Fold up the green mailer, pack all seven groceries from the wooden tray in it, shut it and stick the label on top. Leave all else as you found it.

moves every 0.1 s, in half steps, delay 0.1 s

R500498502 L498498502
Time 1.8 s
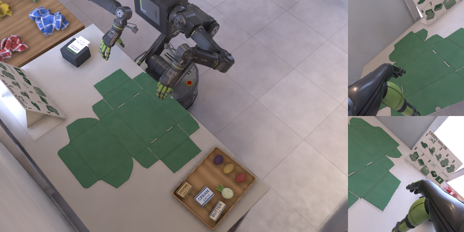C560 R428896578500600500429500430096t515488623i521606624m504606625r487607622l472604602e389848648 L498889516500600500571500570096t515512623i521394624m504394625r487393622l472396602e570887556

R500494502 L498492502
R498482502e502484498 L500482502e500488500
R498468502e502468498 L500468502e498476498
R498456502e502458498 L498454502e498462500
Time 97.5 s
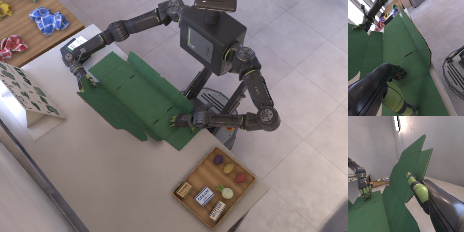C560 R415899520579556475497462407029t554604575i526644597m504654602r482645597l460623585e436875594 L519926482499600499584501445090t515508624i521400625m504405624r487401622l472403606e606850450

R500502500499498504500i501500500 Lt500492502i499503501m499495502
R493506505491498509500
R487506510486496514500
R488500516486496516500i501499501 Li499504502m499495503
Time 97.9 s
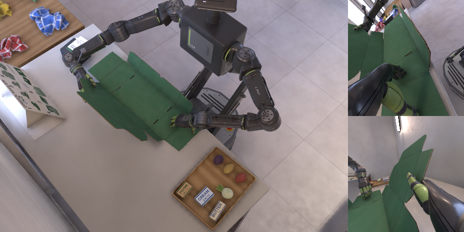C560 R414900520578557474499460408029t552605575i526644596m504654602r482645597l460623585e436875593 L520926481498600499584501445090t515507624i521399625m504403624r487401621l472403606e607850450

R489492522487496518500
R491488532489494520500 Li499506501
R493484535487490522500t498501499 Lm498498503
R494484537486490525500 Lm497499503
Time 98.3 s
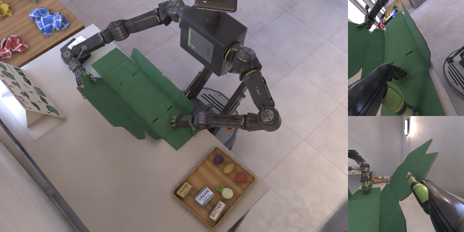C560 R412900524571564471508452413029t554604575i527643597m504654602r482645597l460623585e436874596 L520926482498600500584501445090t515506624i520401626m506399625r487401621l472403606e607850450

R496486539484492525500t497501499i501500500 Lm496501503
R496490541484492525500t498501500 Lm496504503
R498490541486490525500t499500500 Li501499500m495507503
R500492540488488524500i502500500 Li501497500m495510503
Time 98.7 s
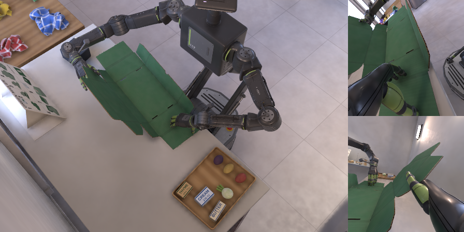C560 R411898532560573468523446419030t556604573i526643597m504654602r482645597l460623585e435874605 L520926482498600500583502445092t515506624i520405626m506393625r487401621l472403606e607850450

R501492542488486524500i503500500e498490541 Lm495513503
R504496542487486522500t497501501 Lm495514503
R510498539489488520500 Lm495516503
R518496536492490515500 Lm495517503
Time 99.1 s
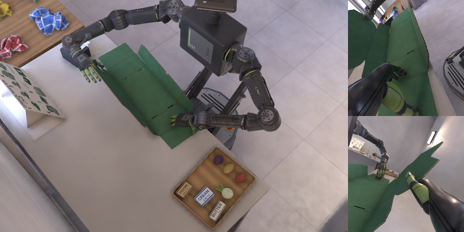C560 R411898541549580466541445427030t556603574i525643598m504654602r482645597l460623585e435873614 L520926482498600500583502444093t515506624i521401626m505393625r487401621l472403606e607851450

R520496527493494509500t495502500i504501499 Lm495519502
R514498514t497501500 Lt500499501m496520502
R505498503t497501500 Lm496521502
Rt497501500i504501498 Lt500498501m497522502
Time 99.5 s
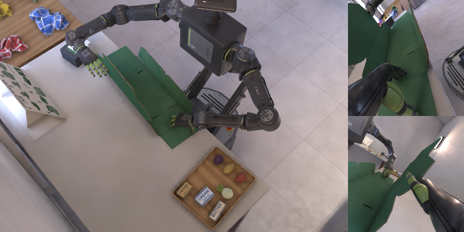C560 R414898548544582465548445432029t554604574i526643597m504654602r482645597l460623585e437874623 L520926483498600500583501444093t515506624i521402626m504394625r487401621l472403606e607851450

Lm497522501
Lm498523501
Lt500498500
L511522492m500520502
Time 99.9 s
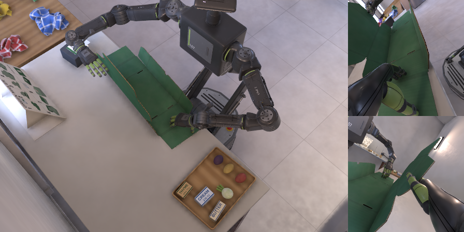C560 R414898547545582465548445432029t553604574i527643597m504654602r482645597l460623585e437874622 L519926482498600499583501445089t515505625i521401626m501400624r487401621l472403606e607851450

L511524492
L513528492
L513532492m501516502
R505496503 L515534492
